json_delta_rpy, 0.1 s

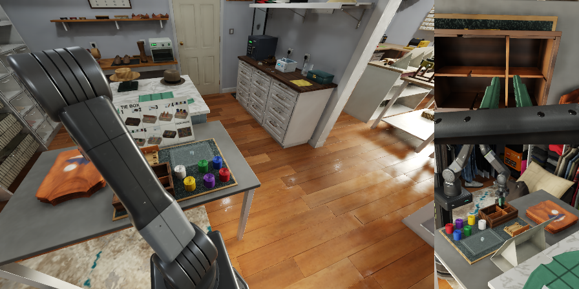R 486 180 125, 0 0 -100, -10 100 0, 22. Base. Camera -89 -27 728, 72 -25 -64, -33 -94 0

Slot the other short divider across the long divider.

{"arm": {"position": {"x": 12.6, "y": -2.6, "z": 4.5}, "rotation": {"roll": 0.1, "pitch": 0.0, "yaw": 4.0}}}
